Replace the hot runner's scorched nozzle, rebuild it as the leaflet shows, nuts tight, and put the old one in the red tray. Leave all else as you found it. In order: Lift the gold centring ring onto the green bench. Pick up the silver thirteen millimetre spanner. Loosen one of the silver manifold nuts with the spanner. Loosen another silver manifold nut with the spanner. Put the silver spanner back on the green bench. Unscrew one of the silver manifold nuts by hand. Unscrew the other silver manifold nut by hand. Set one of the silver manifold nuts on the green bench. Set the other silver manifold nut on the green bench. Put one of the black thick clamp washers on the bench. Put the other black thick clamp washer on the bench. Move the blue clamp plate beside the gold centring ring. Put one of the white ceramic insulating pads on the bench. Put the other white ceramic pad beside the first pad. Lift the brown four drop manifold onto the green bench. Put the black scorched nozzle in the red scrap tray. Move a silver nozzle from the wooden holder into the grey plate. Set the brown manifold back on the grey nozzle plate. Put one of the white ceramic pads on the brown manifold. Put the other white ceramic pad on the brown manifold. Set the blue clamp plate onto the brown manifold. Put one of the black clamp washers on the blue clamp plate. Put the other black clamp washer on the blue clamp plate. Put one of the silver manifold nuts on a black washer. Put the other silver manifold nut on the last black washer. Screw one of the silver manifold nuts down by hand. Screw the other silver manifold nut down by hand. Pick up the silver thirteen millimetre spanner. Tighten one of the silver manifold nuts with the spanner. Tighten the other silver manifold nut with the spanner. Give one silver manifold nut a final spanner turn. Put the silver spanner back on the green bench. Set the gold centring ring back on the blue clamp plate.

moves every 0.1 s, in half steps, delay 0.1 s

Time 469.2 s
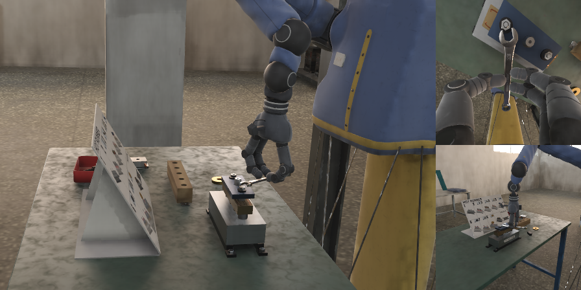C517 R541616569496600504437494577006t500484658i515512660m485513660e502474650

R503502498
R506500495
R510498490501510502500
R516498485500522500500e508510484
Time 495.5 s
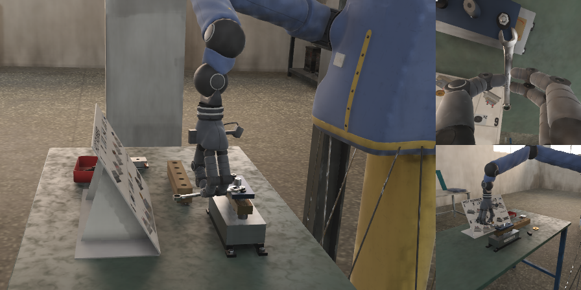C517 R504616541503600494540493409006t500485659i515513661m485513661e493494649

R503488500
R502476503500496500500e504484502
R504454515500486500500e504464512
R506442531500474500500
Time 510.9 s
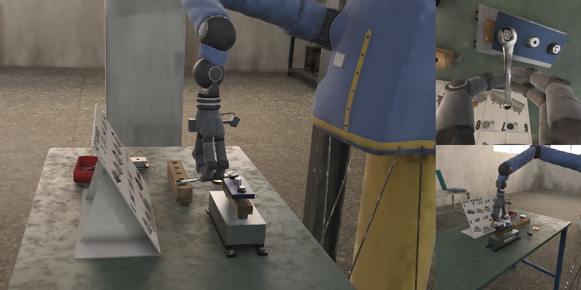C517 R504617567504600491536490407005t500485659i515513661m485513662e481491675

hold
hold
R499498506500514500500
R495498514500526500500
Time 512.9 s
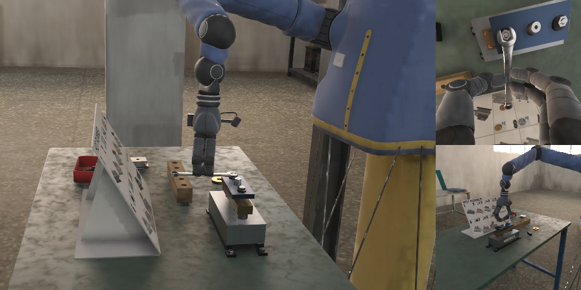C517 R501617575500600491493491401005t500485659i515513661m485514662e477494682

R503498520500530500500e494506515
R504498519500528500500e496502511
R504496512500520500500
hold
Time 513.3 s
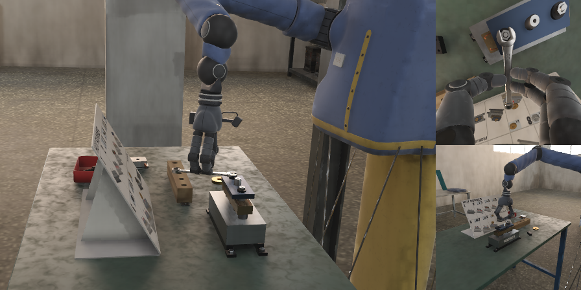C517 R502617578497599490473490404006t500486659i515513661m485515663e476495685

hold
R504496505
hold
R504496509502510499500
R506496515502518499500
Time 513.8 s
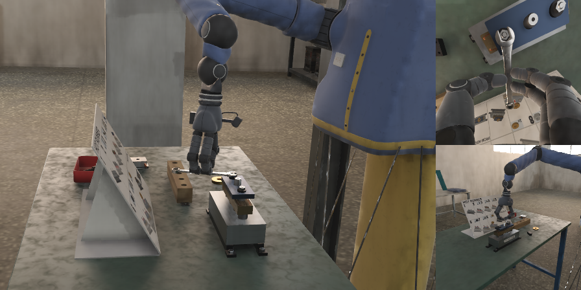C517 R502617578497599490471490405005t500486659i515513661m485515663e476495685

R507498520500520500500i500488494m500487493
R507496522500520500500m500483491
R506496521502514499500
hold
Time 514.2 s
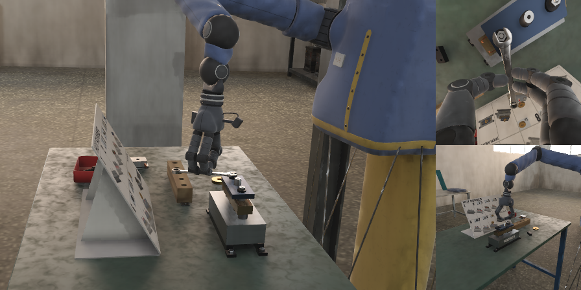C517 R502617579496599490460489409006t500489659i515515661m485520664e475496686

hold
Rt500505494i500489494m500483492
R505496516503500500500
R502496509503486500500
R499496498502472499500t500504495i500490495m500484492
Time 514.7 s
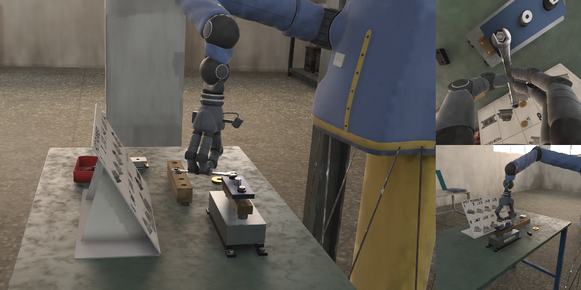C517 R502617579496599491459490410006t500489659i515515662m485520664e475496686

R499496488502464499500t500503496i500491496m500486494e504496489
R498496484500464500500t500501497i500494497m500491495e508492484
R500498487500476500500t500501498i500495498m500494497e504496492
R501498492t500503498e501506494
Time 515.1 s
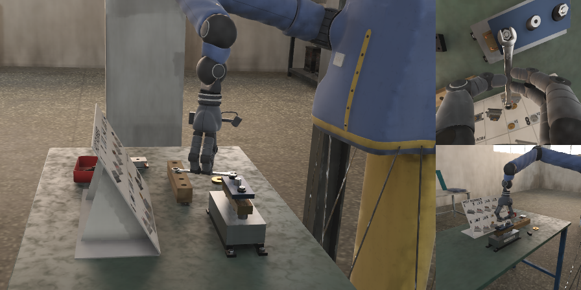C517 R501616578498600491480490402005t500486659i515513661m485514662e476494684

Ri500495498e499506498
Rt500504497
R504498499
Rm500497499
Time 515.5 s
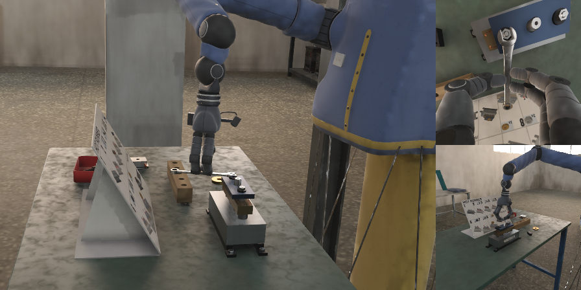C517 R501617577499600490484490402005t500485659i515512661m485513661e476494684

Ri500496497
hold
hold
hold
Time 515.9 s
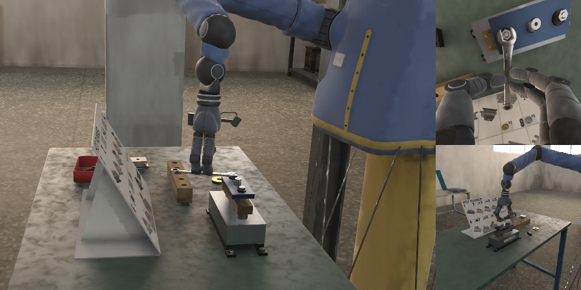C517 R501617577499600490484490402005t500484659i515512661m485513661e476494683

Rm500498499
R502498499
R493496498
R482496496
R476496495
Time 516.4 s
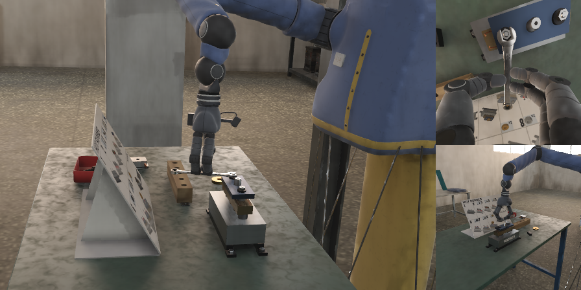C517 R501617576499600490484490402006t500484659i515512661m485513661e476494684

R478498494
R488496497
R499496498
hold
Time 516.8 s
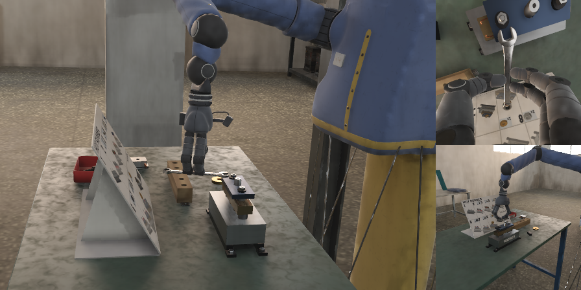C517 R496617576499600491484491402006t500485659i515512661m485513661e476495684

hold
hold
hold
R503488498
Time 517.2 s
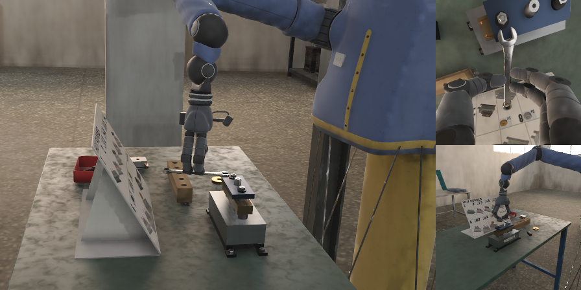C517 R496616576499600490484490402006t500485659i515512661m485513661e476495684

R501478502501498502500
R490470523501486502500
R476468548500472500500e492472556
R461476575500450500500e488472580
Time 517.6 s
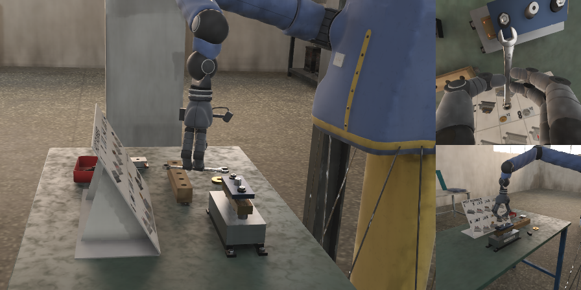C517 R495613577499600491488491401006t500485659i515512661m485513661e476492686

R452490589500430500500e486476588
R447502595502420499500e488480590
R448504597502420499500e493482583
R450508596503422500500e495486579
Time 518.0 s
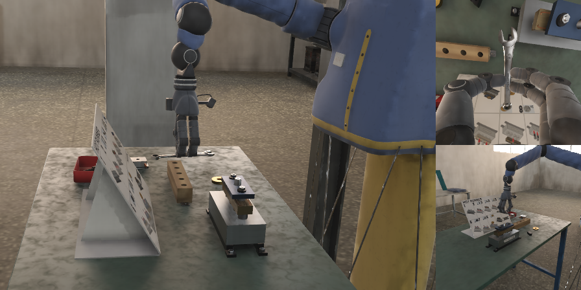C517 R486611595503600491533490406006t500485658i515512661m485513661e474486705

R447510595501424502500e499484571
R448514597501422502500e501484567
R448514597501424502500e503484560
R448514597503424500500e505484556
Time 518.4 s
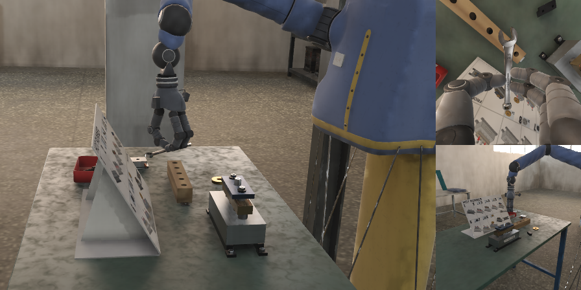C517 R475614616507600494578491439006t500485658i515513661m485513661e474482721

R450516596503426500500e506486548
R450518596501426502500e507486545
R450518596501426502500e501502552
R448518594501428502500e491538567
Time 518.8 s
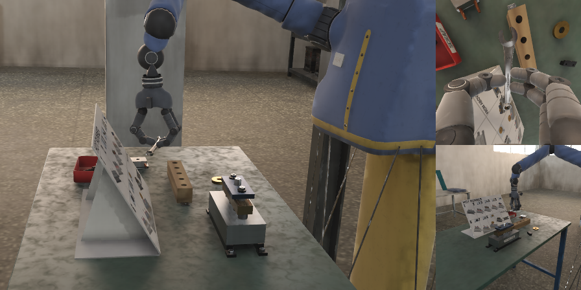C517 R464618637509600499599491488006t500485658i515513661m485513661e476478733

R450522596501428502500e484568582
R448524597501428502500e490560576
R448524597502428503500e496546568
R452522592502430503500e500538560
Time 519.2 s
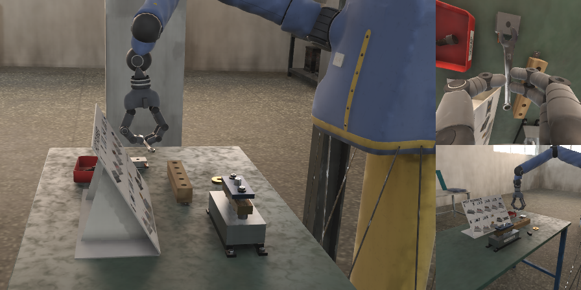C517 R452623658509600503591491541006t500485658i515513661m485513661e474487749

R453524593501430502500e503530558
R451526595501430502500e505538564
R450526593501430502500e507534560
R451530595501430502500e511526557
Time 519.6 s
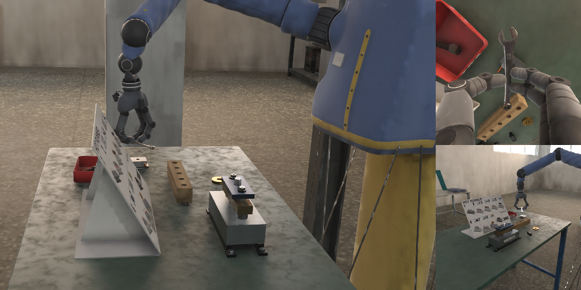C517 R442628678506600506559492580006t500485658i515513661m485513661e475494763

R450530593501430502500e510536560
R454532592501432502500e512536559
R453536593500434503500e514544562
R454536588500442503500e515548559
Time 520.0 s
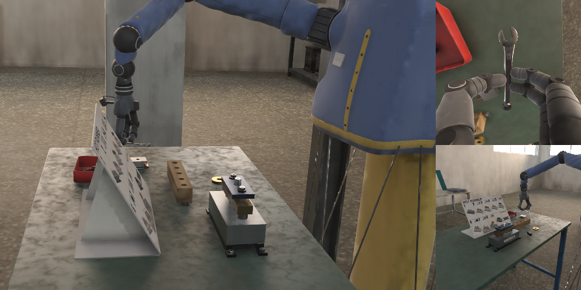C517 R431636699502600508513492599005t500485658i515513661m485513661e478500776

R460542583501452502500e512562556
R469542561501472502500t500505497i500494496e507560540
R480542540
R490532517500498503500
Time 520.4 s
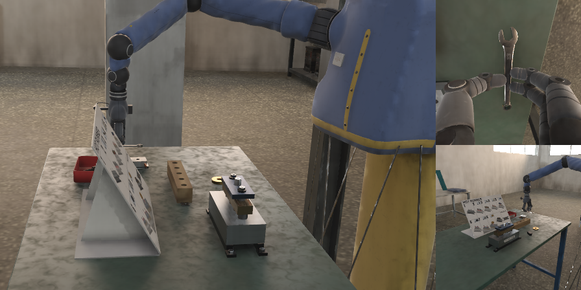C517 R422645716499600507479493598005t500485658i515513661m485513661e481511787

R498520504
R504508499501500502500
hold
hold
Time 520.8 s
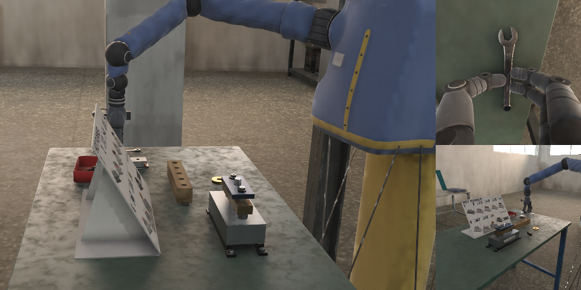C517 R420650718499600508478492597006t500484658i515512660m485513661e481514788

hold
Rt500503498i500497498m500499500
Rt500501500i500500501m500500501
Rt500499500i500502500m500502500
Rt500497500i500503500m500503500
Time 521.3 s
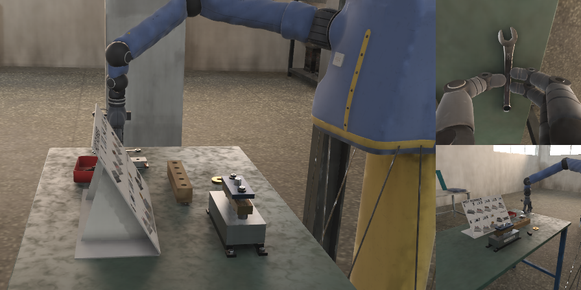C517 R421650718499600508478492597006t500484659i515512660m485513661e481514788

Rt500495500i500505500m500505500
Rt500492501i500508500m500508500
Rt500492502
Rt500493502
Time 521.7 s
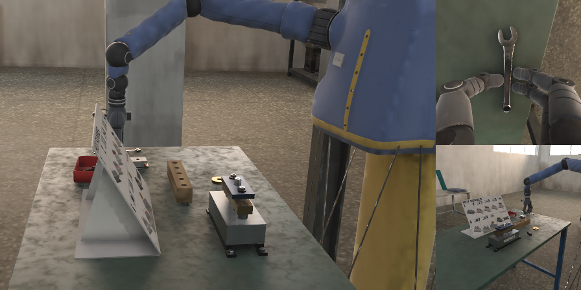C517 R421651718498600508478492597018t500479658i515519660m485519661e481514788

Rt500495501m500501500
Rt500496501
hold
hold
R503482498
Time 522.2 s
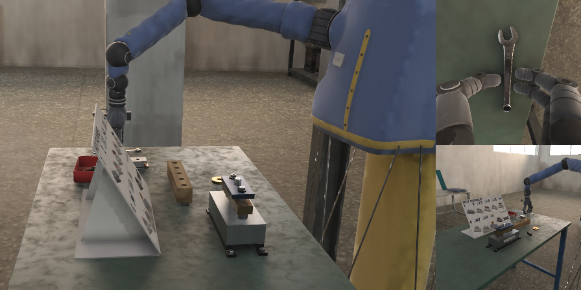C517 R421651718498600508478492597025t500475658i515521660m485522661e481514788

R506466495500502500500t500493501i500505500m500505500
R528454481500512500500t500488502i500513500m500513500
R556450465500524500500t500489503i500515503m500514503
R580454447500538500500t500494503
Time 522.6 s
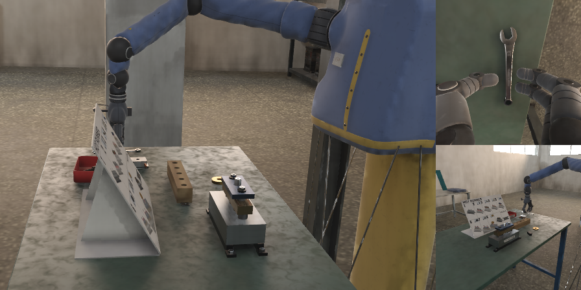C517 R423645717499600507482493598036t500468660i515527660m485527661e482512789

R595462436500550500500e497494492
R603472430499554498500m500502501e492496483
R603476430499554498500i500500501e491498482
R607482429499554498500t500500499e489504478
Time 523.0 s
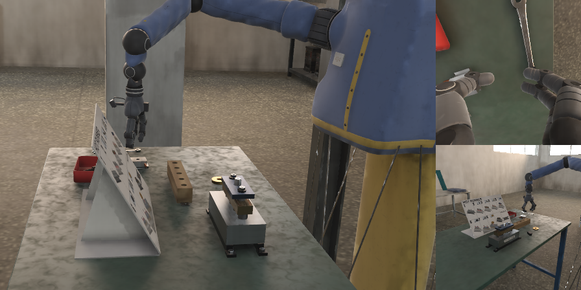C517 R441637704500600507514493599053t500462662i515537663m485536664e482510789

R607484429499554498500t500500499e485506471
R604486429499552498500e484492462
R606488428498552497500t500500501e484476452
R607490426498552497500e483478448
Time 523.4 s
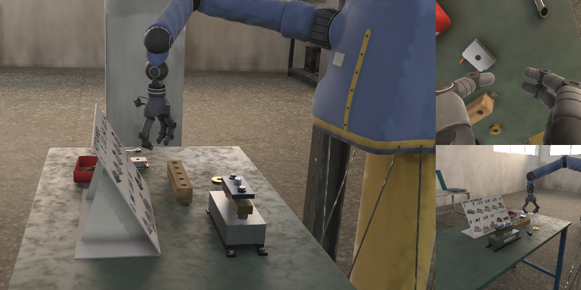C517 R462634690502600506551494586052t500462662i515537664m485537664e479509783

R607494429499552498500
R607498429499552498500
R607502429499552498500
R606506428499550498500e476514428
